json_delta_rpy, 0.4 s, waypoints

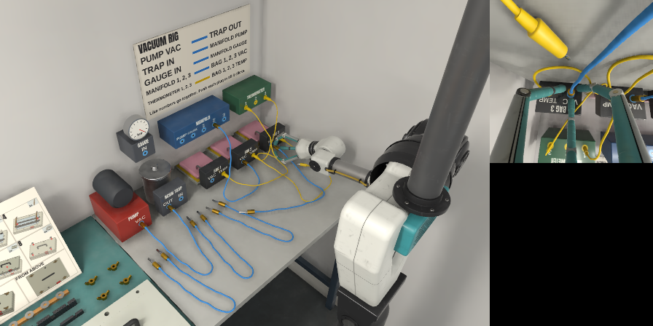R 670 -550 32, 87 -8 -48, 29 88 38, 26, tips 0 -20 199, 17 10 199, -16 9 200. Base. Camera -149 555 1101, 51 -57 -64, -74 -67 0

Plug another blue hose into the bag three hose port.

{"arm": {"position": {"x": -0.9, "y": -0.6, "z": -0.6}, "rotation": {"roll": -0.2, "pitch": -1.2, "yaw": -0.3}, "thumb": {"thumb_x": 0.0, "thumb_y": -0.1, "thumb_z": 0.0}, "index": {"index_x": 0.2, "index_y": 0.0, "index_z": 0.5}, "middle": {"middle_x": 0.6, "middle_y": -0.4, "middle_z": -0.3}}}
